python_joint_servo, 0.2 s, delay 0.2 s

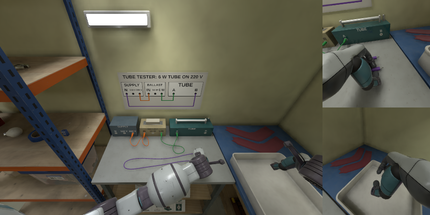R joints 36 73 -40 123 25 -74 117, 617 -425 180, 36 22 -91, 53 -85 0, 14, tips 24 34 133, 26 83 135, 9 54 92. L joints 33 11 -49 99 -9 -74 86, 645 -116 -1, 18 -39 -91, -90 -43 0, 5, tips 25 -40 133, 26 -76 135, 9 -54 93. Torso joints 541. Base. Head 17 35. Camera 148 25 737, 78 23 -57, 29 -96 0
right.servo_j([0.634, 1.278, -0.697, 2.154, 0.443, -1.296, 2.045])
right.gripper.move(0.014)
right.move_thumb(0.024, 0.034, 0.133)
right.move_index(0.026, 0.083, 0.135)
right.move_middle(0.009, 0.054, 0.092)
left.servo_j([0.582, 0.185, -0.861, 1.735, -0.164, -1.295, 1.509])
left.gripper.move(0.005)
left.move_thumb(0.025, -0.040, 0.133)
left.move_index(0.026, -0.076, 0.135)
left.move_middle(0.009, -0.054, 0.093)
torso.move(0.541)
base.move(0.000, 0.000, 0.000)
head.move(0.291, 0.611)

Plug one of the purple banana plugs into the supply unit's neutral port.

right.move_middle(0.009, 0.055, 0.092)
left.servo_j([0.582, 0.185, -0.861, 1.733, -0.165, -1.293, 1.510])
left.gripper.move(0.000)
left.move_thumb(0.024, -0.043, 0.133)
left.move_index(0.027, -0.068, 0.135)
